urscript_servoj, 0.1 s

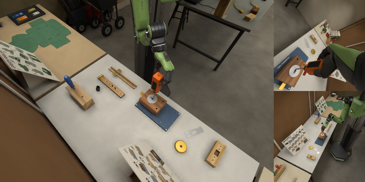R joints 8 -4 126 -92 -42, 490 -155 265, 21 -34 -92, 84 55 -1, 36, tips 15 19 124, 21 70 125, 4 70 125, -12 70 122. Torso joints 913. Base. Camera 867 -365 806, -53 13 -84, 24 97 1
servoj([0.1387, -0.0667, 2.2031, -1.6080, -0.7383])
rq_move(160)
set_thumb([0.015, 0.019, 0.124])
set_index([0.021, 0.070, 0.125])
set_middle([0.004, 0.070, 0.125])
set_ring([-0.012, 0.070, 0.122])
set_torso([0.913])
set_base([0.000, 0.000, 0.0000])

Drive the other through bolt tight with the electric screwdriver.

servoj([0.1378, -0.0653, 2.1936, -1.6014, -0.7364])
rq_move(199)
set_thumb([0.018, 0.057, 0.111])
set_index([0.020, 0.050, 0.119])
set_middle([0.005, 0.060, 0.122])
set_ring([-0.012, 0.064, 0.121])
set_base([0.000, 0.000, 0.0002])
